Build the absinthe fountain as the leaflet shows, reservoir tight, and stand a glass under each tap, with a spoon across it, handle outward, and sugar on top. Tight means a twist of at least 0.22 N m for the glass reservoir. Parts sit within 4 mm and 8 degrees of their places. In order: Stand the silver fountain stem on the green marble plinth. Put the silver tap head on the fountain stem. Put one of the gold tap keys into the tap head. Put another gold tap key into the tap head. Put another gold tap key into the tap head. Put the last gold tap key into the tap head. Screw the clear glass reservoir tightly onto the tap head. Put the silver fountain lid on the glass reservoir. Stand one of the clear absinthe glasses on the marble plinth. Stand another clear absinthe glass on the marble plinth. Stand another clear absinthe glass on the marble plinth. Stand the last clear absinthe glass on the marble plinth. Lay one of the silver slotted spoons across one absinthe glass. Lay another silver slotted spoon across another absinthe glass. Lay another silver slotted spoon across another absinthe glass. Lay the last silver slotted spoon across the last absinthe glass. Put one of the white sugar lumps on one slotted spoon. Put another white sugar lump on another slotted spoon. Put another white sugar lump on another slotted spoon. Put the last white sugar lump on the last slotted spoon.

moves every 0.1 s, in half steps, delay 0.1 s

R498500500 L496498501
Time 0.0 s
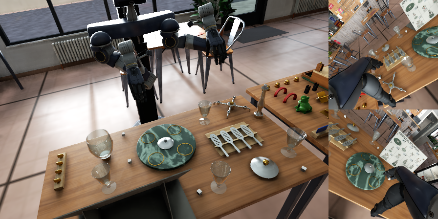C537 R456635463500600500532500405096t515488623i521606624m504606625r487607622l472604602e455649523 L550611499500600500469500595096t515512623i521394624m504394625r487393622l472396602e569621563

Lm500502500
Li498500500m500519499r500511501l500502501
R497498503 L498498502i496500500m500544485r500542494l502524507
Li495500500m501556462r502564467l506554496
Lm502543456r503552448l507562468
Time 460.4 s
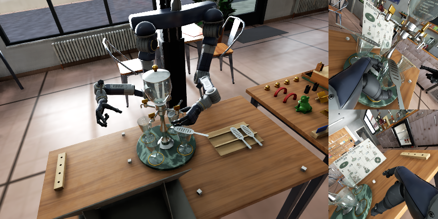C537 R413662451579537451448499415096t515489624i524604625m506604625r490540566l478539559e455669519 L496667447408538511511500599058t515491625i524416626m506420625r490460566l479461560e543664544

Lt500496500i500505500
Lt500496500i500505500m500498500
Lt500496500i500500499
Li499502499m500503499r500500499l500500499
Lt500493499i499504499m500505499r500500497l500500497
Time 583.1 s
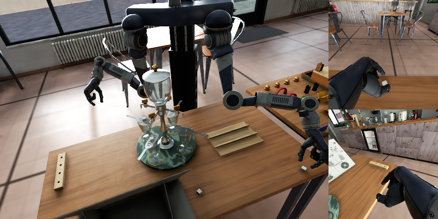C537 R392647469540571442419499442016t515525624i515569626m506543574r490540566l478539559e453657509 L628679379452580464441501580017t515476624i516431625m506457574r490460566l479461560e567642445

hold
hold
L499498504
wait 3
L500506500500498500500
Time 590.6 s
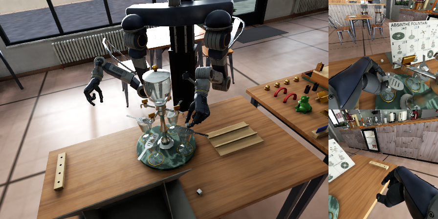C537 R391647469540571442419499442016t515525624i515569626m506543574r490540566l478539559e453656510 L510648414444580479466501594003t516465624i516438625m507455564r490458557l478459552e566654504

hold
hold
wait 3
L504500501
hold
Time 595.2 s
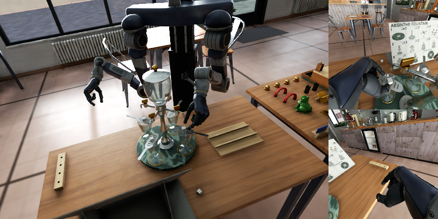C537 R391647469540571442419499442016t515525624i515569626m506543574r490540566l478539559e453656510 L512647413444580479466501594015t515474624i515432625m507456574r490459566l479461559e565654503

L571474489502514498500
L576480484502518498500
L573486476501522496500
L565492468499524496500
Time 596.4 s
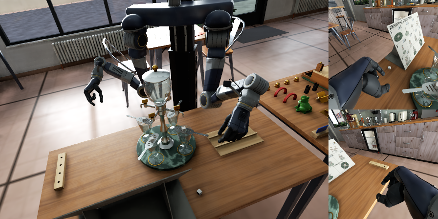C537 R391647469540571442419499442016t515525624i515569626m506543574r490540566l478539559e453656510 L542646388450586510521501598015t515474624i515432625m507456574r490459566l479461559e544651461

L500528443499530494500
L486534446499530496500
L472542447498530498500
L460548445498530498500
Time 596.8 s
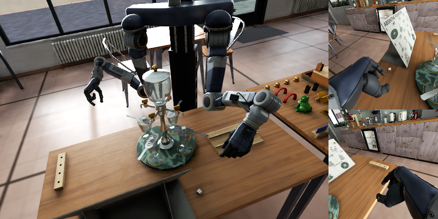C537 R391647469540571442419499442016t515525624i515569626m506543574r490540566l478539559e453656510 L540652375457588521544500590015t515474624i515432625m507456574r490459566l479461559e546645448

L454554448498528498500
L453556453498526500500
L450558458498524500500
L449558462498522500500
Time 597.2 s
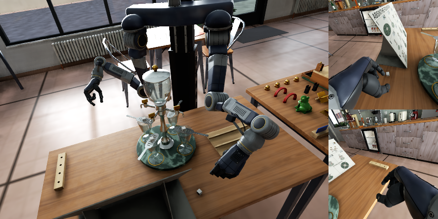C537 R391647469540571442419499442016t515525624i515569626m506543574r490540566l478539559e453656510 L531664364463588529563501578015t515474624i515432625m507456574r490459566l479461559e547639440

L450558468498518500500
L451554474498514498500
L463540481498510498500
L476522491
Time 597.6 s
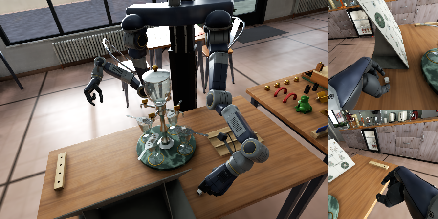C537 R391647469540571442419499442016t515525624i515569626m506543574r490540566l478539559e453656510 L520677358468588534573500568015t515474624i515432625m507456574r490459566l479461559e547632432

L489508496500500500500
L496502501
L500498500498500500500
L500500502
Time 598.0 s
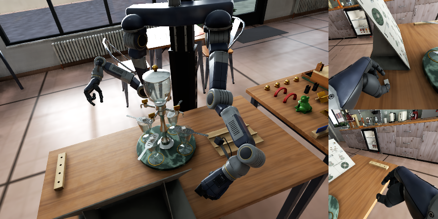C537 R391647469540571442419499442016t515525624i515569626m506543574r490540566l478539559e453656510 L518679357468588535574500567015t515474624i515432625m507456574r490459566l479461559e547629430

hold
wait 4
L499498504
hold
hold
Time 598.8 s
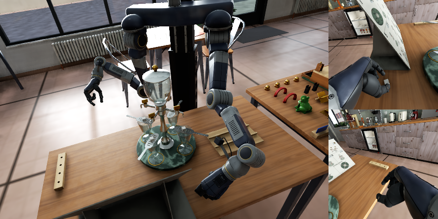C537 R391647469540571442419499442016t515525624i515569626m506543574r490540566l478539559e453656510 L518679357468588534574501567015t515474624i515432625m507456574r490459566l479461559e547630430

hold
L500506500
L498512500500502500500
L498516502
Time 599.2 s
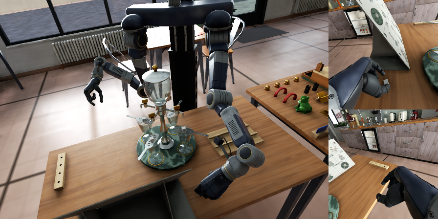C537 R391647469540571442419499442016t515525624i515569626m506543574r490540566l478539559e453656510 L518679357468588534574501567015t515474624i515432625m507456574r490459566l479461559e547630430

L500518502500502500500
L498520502500502500500
L498518500500502500500
L498516500500502500500
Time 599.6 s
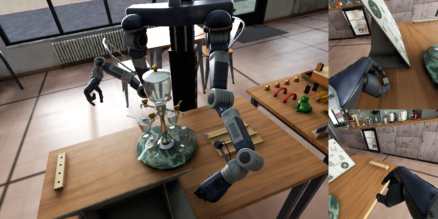C537 R391647469540571442419499442016t515525624i515569626m506543574r490540566l478539559e453656510 L518684357469588535575500566015t515474624i515432625m507456574r490459566l479461559e548628429

L500514502500502500500
L500508502
hold
L500498502
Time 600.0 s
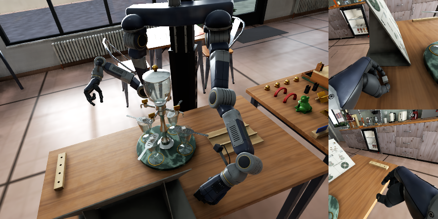C537 R391647469540571442419499442016t515525624i515569626m506543574r490540566l478539559e453656510 L517687357469588536576500565015t515474624i515432625m507456574r490459566l479461559e549626427

hold
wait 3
L500500502
hold
L500500502
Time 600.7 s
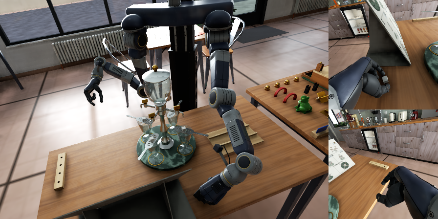C537 R391647469540571442419499442016t515525624i515569626m506543574r490540566l478539559e453656510 L517687357469588536576500565015t515474624i515432625m507456574r490459566l479461559e549626427

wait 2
Lt500497500i500504500
Lt500496500
Li500505500
Lt500496500i501505500
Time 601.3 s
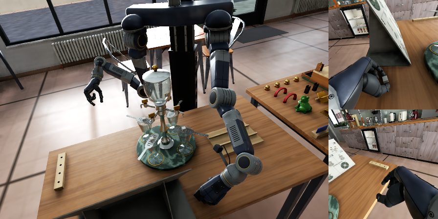C537 R391647469540571442419499442016t515525624i515569626m506543574r490540566l478539559e453656510 L517687357469588536576500565012t515472624i515434625m507456574r490459566l479461559e549626427

Li501505500
Lt500497500i501505500
Lt499497500i500505500
Lt500499500i500502500
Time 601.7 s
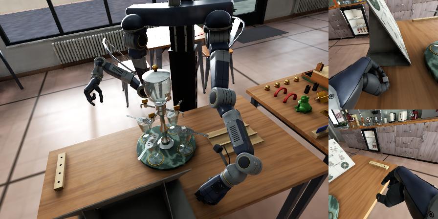C537 R391647469540571442419499442016t515525624i515569626m506543574r490540566l478539559e453656510 L517687357469588536576500565006t516469624i516439626m507456574r490459566l479461559e549626427

Lt500495499i500506498m500500498r500500498l500500499
Lt501493498i501506497m500500497r500500497l501500497
Lt500491498i501508498
Lm500500497r500500497
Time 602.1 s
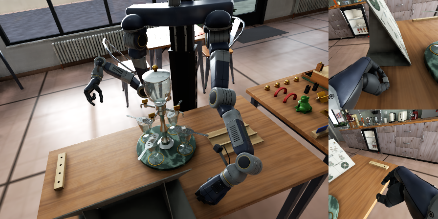C537 R391647469540571442419499442016t515525624i515569626m506543574r490540566l478539559e453656510 L517687357469588536576500565005t515468624i516441625m507456573r490460564l479461558e549626427

Lm500500497r500500497l500500498
Li501508497m500500497l500500498
Lt501492498m500500497r500500497l500499498
hold
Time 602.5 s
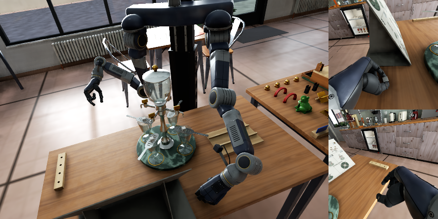C537 R391647469540571442419499442016t515525624i515569626m506543574r490540566l478539559e453656510 L517687357469588536576500565004t515468624i516441626m507456569r490460561l479461555e549626427

Lm500500497r500499498l500499498
L500496502
L500488502
L498480502m500500499r500499499l500499499
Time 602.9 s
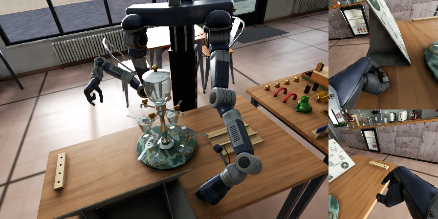C537 R391647469540571442419499442016t515525624i515569626m506543574r490540566l478539559e453656510 L517687356469588536576500565005t515468625i516441625m507456566r490459559l478460553e549626427

L498476502
L501478504
L503486503
hold
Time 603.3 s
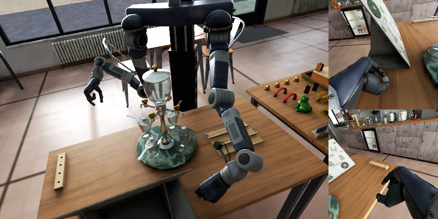C537 R391647469540571442419499442016t515525624i515569626m506543574r490540566l478539559e453656510 L517683357469588535576500565005t515468625i516441625m507456565r490458558l478459552e548628428

hold
L500498502
L500496502
L505490505
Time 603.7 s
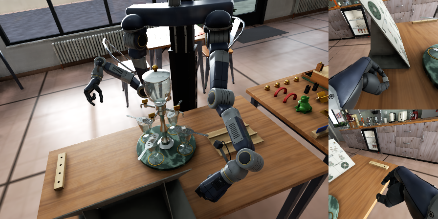C537 R391647469540571442419499442016t515525624i515569626m506543574r490540566l478539559e453656510 L517682357469588536576500565005t515468625i516441625m507456565r490458558l478459552e548627428

L514482509500496500500
L526468517500490500500
L536454525500486500500
L544446532500484500500
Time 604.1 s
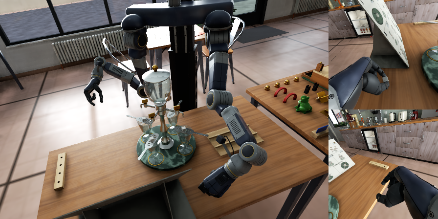C537 R391647469540571442419499442016t515525624i515569626m506543574r490540566l478539559e453656510 L521677359467588534573500569005t515468625i516441625m507456565r490458558l478459552e547631432

L546444533500482500500e492530530
L544446536500480500500
L543452540500478502500
L543460546502476502500
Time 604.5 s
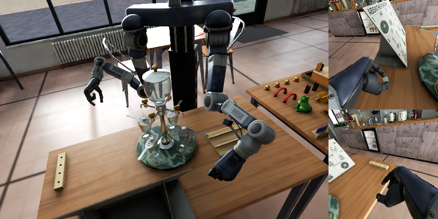C537 R391647469540571442419499442016t515525624i515569626m506543574r490540566l478539559e453657509 L531666366463589528562501579005t515468624i516441625m507456565r490458558l478459552e546639440

L541466550502474500500
L538470553502472500500
L536472556500472502500
L536472556500472502500
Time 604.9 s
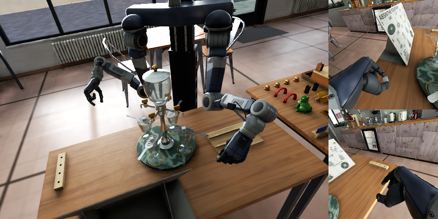C537 R391647469540571442419499442016t515525624i515569626m506543574r490540566l478539559e453657509 L539658376458588520544501590004t515468624i516441625m507456565r490458558l478459552e545646449

L538472555502472500500
L536470554502472500500
L534470552500472500500
L536472554500472500500
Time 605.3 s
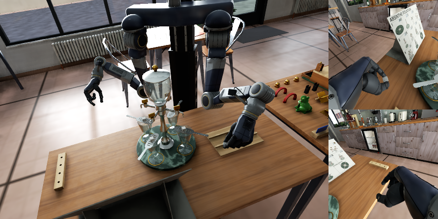C537 R391647469540571442419499442016t515525624i515569626m506543574r490540566l478539559e453657509 L547652387454588510523501597004t515468624i516441625m507456565r490458558l478459552e546651459

L538474555502472500500
L538476553502472502500
L533478550500474502500
L524484538500482500500
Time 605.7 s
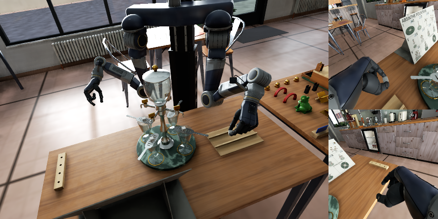C537 R391647469540571442419499442016t515525624i515569626m506543574r490540566l478539559e453657509 L555647398453588500501501600004t515468624i516441625m507456565r490458558l478459552e547654467

L515490523500490500500
L508496510500496500500
hold
hold
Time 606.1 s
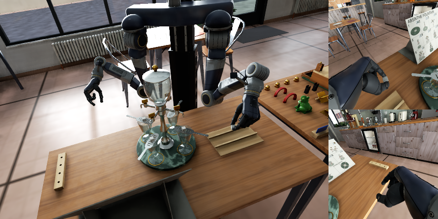C537 R391647469540571442419499442016t515525624i515569626m506543574r490540566l478539559e453657509 L558645402453588496494501600004t515468624i516441625m507456565r490458558l478459552e547655471

L500498500
B499499501
B494495505
B483488512
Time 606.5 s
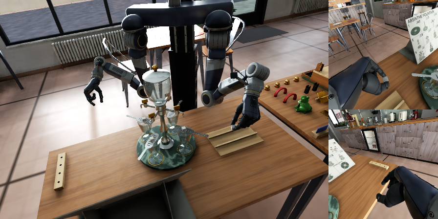C537 R391647469540571442419499442016t515525624i515569626m506543574r490540566l478539559e453657509 L558645403453588496494501600004t515468624i516441625m507456565r490458558l478459552e547655471

B471480520
B462473526
B455467531
B452465534
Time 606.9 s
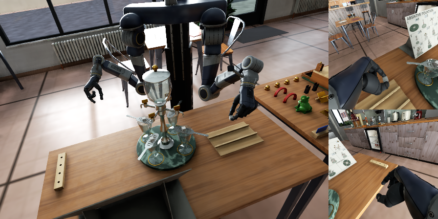C537 R390647475543571445422499437016t515525624i515569626m506543574r490540566l478539559e448657519 L560645418453588494489501599004t515468624i516441625m507456565r490458558l478459552e545655486

B453465534
Li501507498r500499499 B458468531
B464474526
B473481519
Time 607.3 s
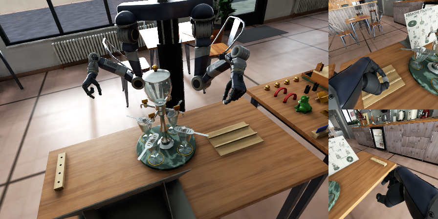C537 R384647488549571450429499429016t515525624i515569626m506543574r490540566l478539559e439657536 L559644450454588489478501598004t515468624i516441625m507456565r490458557l478459552e538655513

B485489511
hold
hold
hold
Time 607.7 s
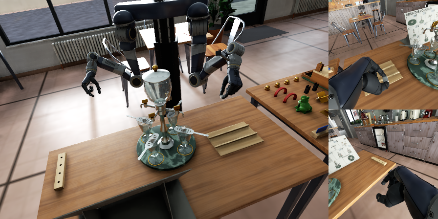C537 R382647491551571451431499427016t515525624i515569626m506543574r490540566l478539559e435657543 L559644458455588487475501597004t515467624i516441625m507456565r490457557l478459552e535655523

hold
L497496507500500500500
hold
hold
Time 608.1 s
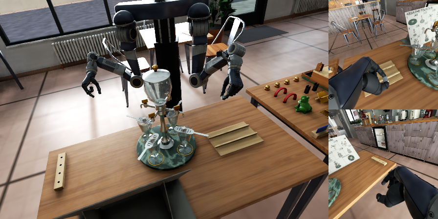C537 R383647491551571451431499427016t515525624i515569626m506543574r490540566l478539559e435657542 L559645457455588488475501597004t515467624i516441625m507456565r490457557l478459552e535655523

hold
L490500500
L475500499500498500500
L452498496
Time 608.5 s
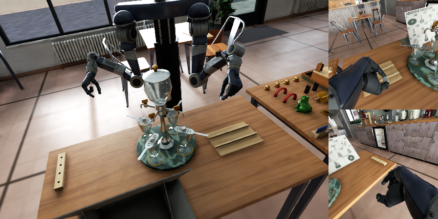C537 R383647490551571451431499427016t515525624i515569626m506543574r490540566l478539559e435657542 L557645457455588488475500597004t515467624i516441625m507456565r490457557l478459552e535655523

L433496492500496500500
L422496490498494500500
L418496491498494500500
L418498491500494500500
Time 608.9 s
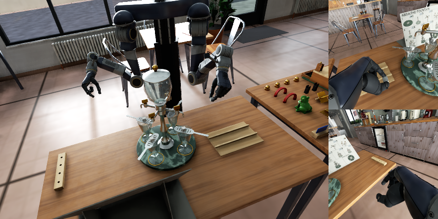C537 R383647491551571451431499427016t515525624i515569626m506543574r490540566l478539559e435657542 L542644455455588486472501596004t515467624i516441625m507456565r490457557l478459552e534656532

L418498489
L418500489500496500500
L418500489498494500500
L417500487498494500500
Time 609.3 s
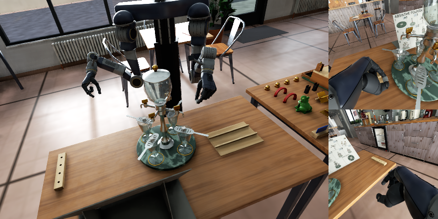C537 R383647491551571451431499427016t515525624i515569626m506543574r490540566l478539559e435657542 L524644452456589485468501595004t515467624i516441625m507456565r490457557l478459552e535657538

L419504487500496502500
L427506485
L434508486500498500500
L442510488
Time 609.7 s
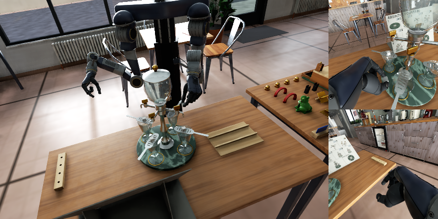C537 R383647491551571451431499427016t515525624i515569626m506543574r490540566l478539559e435657542 L507645449456588484466500594004t515467624i516441625m507456565r490457557l478459552e534657536

L451512490
L466512493
L480508494
L489502498
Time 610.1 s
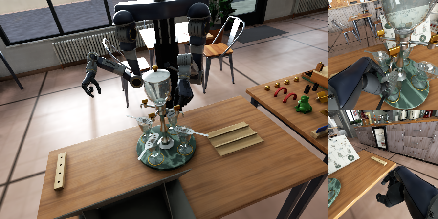C537 R383647491551571451431499427016t515525624i515569626m506543574r490540566l478539559e435657542 L498648447457589483465500594004t515467624i516441625m507456565r490457557l478459552e532656534

hold
hold
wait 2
Lt502492497i501507498
L504500501
